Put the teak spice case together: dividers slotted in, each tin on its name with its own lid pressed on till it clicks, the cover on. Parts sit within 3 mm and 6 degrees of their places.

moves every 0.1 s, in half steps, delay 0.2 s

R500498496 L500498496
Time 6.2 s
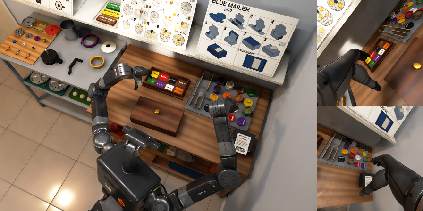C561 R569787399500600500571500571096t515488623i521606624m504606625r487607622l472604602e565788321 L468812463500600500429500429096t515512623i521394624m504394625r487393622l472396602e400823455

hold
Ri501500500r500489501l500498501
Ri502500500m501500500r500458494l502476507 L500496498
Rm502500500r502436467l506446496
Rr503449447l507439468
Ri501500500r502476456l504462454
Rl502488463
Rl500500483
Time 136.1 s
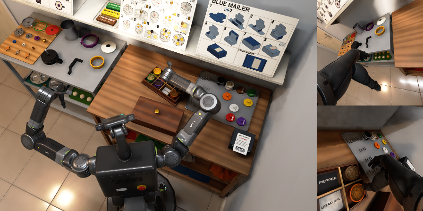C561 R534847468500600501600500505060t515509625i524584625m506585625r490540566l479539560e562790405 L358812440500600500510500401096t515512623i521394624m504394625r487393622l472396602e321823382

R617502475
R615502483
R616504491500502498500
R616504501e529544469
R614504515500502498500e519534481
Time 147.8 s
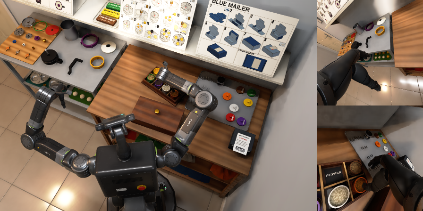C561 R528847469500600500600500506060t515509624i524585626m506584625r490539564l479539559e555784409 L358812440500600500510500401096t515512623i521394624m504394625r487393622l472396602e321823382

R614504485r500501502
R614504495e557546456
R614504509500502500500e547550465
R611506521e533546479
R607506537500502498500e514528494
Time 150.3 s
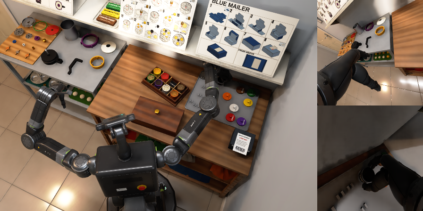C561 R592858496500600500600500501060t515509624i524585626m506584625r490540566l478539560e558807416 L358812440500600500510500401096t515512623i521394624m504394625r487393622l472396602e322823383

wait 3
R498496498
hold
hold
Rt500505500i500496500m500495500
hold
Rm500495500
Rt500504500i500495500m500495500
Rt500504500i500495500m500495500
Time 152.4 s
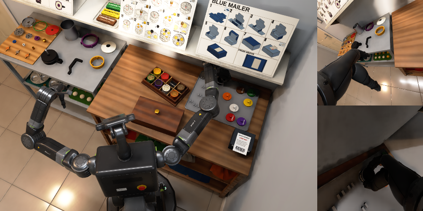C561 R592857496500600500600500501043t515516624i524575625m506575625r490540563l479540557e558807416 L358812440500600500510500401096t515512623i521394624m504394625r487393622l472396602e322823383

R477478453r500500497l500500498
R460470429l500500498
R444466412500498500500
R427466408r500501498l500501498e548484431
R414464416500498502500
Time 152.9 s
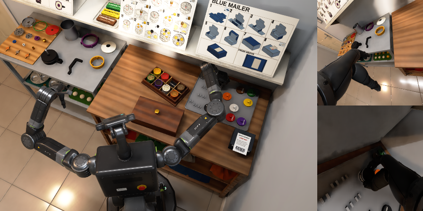C561 R585853484501600500600499501043t515516624i524574626m506575625r490540559l479540554e568804404 L358812440500600500510500401096t515512623i521394624m504394625r487393622l472396602e322823383

R404466433498498502500
R395466451498498502500r500501498l500501498
R387468473498498500500
R382470493498498500500e461468541
R380474511498496500500r499502499e442456554
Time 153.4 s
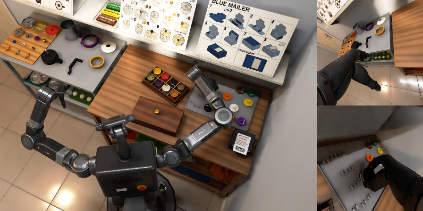C561 R561845470500600501600500503043t515516624i524574626m506575625r490542556l478541551e572800398 L358812440500600500510500401096t515512623i521394624m504394625r487393622l472396602e322823382

R381476527e428450560
R389482541498498502500e416456566
R393486551e408466567
R396492559500498502500
R402498565
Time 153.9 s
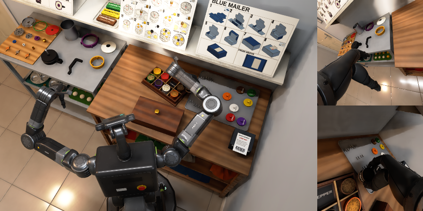C561 R533841477500600500600500505043t515516624i524574626m506575625r490543556l478542551e554790413 L358812440500600500510500401096t515512623i521394624m504394625r487393622l472396602e322823383

R412506566500496500500
R426514560
R455526539
R481532517
R498522502
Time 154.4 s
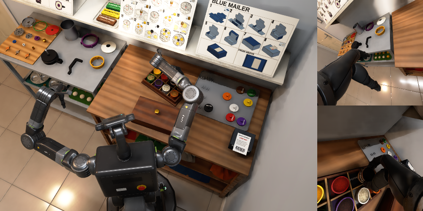C561 R513843493501600499600499507043t515516624i524574626m506575625r490543556l478542551e533792426 L357813440500600500510500401096t515512623i521394624m504394625r487393622l472396602e322823382

R502508498
hold
hold
hold
hold
hold
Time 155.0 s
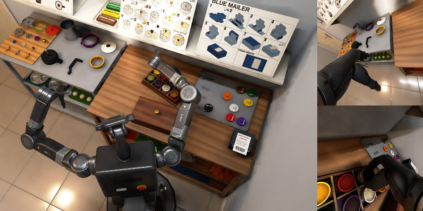C561 R512847493500600500600500507043t515516624i524574626m506575625r490543556l478542551e533794427 L357812440500600500510500401096t515512623i521394624m504394625r487393622l472396602e322823382

hold
R504498498
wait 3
R500514500
R502532500502500502500e498510506
R502542500
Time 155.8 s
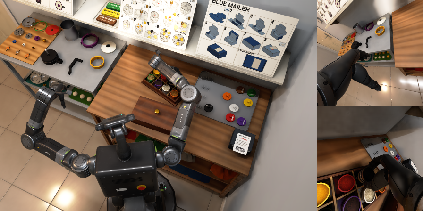C561 R512848493500600500600500507043t515516624i524574626m506575625r490543556l478542551e533794427 L357812440500600500510500401096t515512623i521394624m504394625r487393622l472396602e322823382

R502536500
R500522498
hold
hold
hold
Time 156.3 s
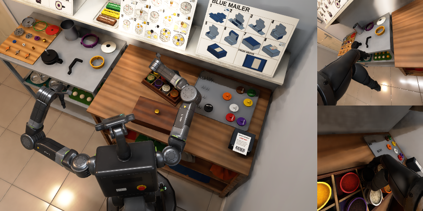C561 R512855494500600500600500507043t515516624i524574626m506575625r490543556l478542551e533797428 L357812440500600500510500401096t515512623i521394624m504394625r487393622l472396602e321823382

hold
Rt500511498i500494499m500494498
R502496498t500504500i500498500m500498500
R502494498t500499500i500501500m500501500
R502490498t500499500i499502500m500502500
R504476496t500499500i500502500m500502500
R510462490500498500500t500498500i500503500m500502500
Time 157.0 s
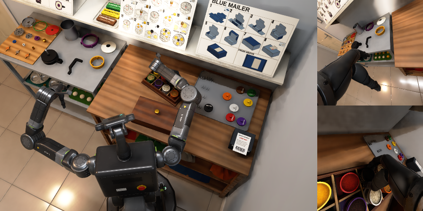C561 R512855494500600500600500507046t515515625i524575626m506576625r490543556l478542551e533796428 L357812440500600500510500401096t515512623i521394624m504394625r487393622l472396602e321823382

R533462473500492500500t500495500i500507500m500506500r500499501l500499501
R557472454500484500500t500495500i500508500m500507500r500499502
R580484438500474500500r500498506l500499504
R588492430500468500500m500503500r500499504e608498427
R590498427498466500500r500499507l501499506e611506413
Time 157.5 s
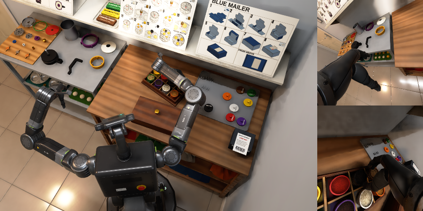C561 R520848487500600500599500515058t515510625i524583626m506582625r490542557l478541552e547793420 L357812440500600500510500401096t515512623i521394624m504394625r487393622l472396602e321823382

R590502425498466500500e607520405
R590504427500466500500r500499504l501499504e601534399
R590510427500466500500r500500502
R588512426500466500500
R588516426498466500500
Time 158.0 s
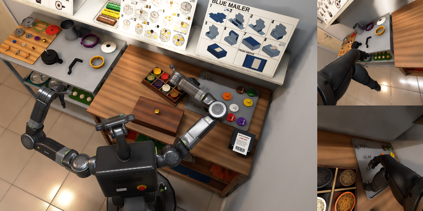C561 R542848469500600501590500543060t515509625i524585626m506584625r490540565l478539559e573799395 L358812440500600500510500401096t515512623i521394624m504394625r487393622l472396602e322823382

R586518428498466500500
R584522432500468500500
R568526446500474498500
R547528461500482498500
R521518481500490498500
